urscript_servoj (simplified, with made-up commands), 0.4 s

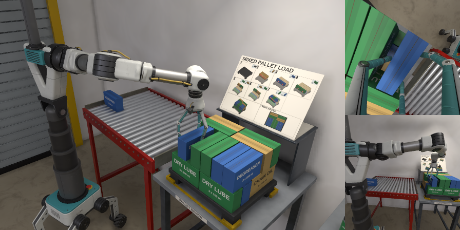R joints 64 117 -84 73 -74 76 61, 163 -797 1009, 0 -2 -100, 28 96 -1, 100, tips 0 -42 203, 55 31 200, -56 31 201. Torso joints 421. Base. Camera -794 -1289 1674, 75 48 -46, 54 -84 0
servoj([1.1153, 2.0412, -1.4670, 1.2676, -1.2877, 1.3185, 1.0630])
rq_move(109)
set_thumb([0.000, -0.042, 0.203])
set_index([0.055, 0.031, 0.200])
set_middle([-0.056, 0.031, 0.201])
set_torso([0.421])
set_base([0.000, 0.000, 0.0000])

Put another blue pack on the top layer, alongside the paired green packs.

servoj([1.1149, 2.0389, -1.4682, 1.2648, -1.2869, 1.3182, 1.0618])
rq_move(74)
set_thumb([0.000, -0.040, 0.203])
set_index([0.073, 0.041, 0.200])
set_middle([-0.073, 0.040, 0.201])
set_base([0.000, 0.000, 0.0002])
